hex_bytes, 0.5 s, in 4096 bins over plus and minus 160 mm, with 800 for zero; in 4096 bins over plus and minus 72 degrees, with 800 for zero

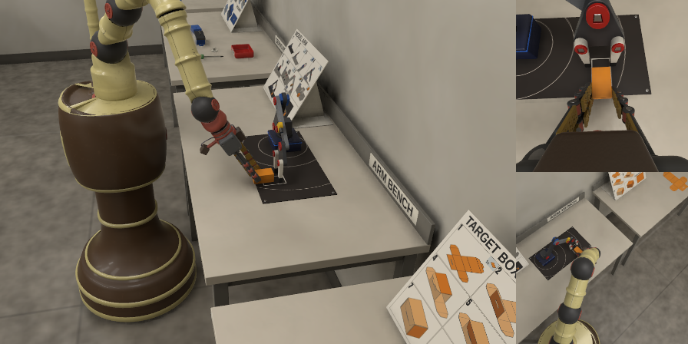R -13 859 1368, 51 86 10, 21 -1 -98, 39. Base. Camera 901, 0 53 85, 100 0 0

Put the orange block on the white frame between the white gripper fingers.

9348038FC80C806806C65800800800
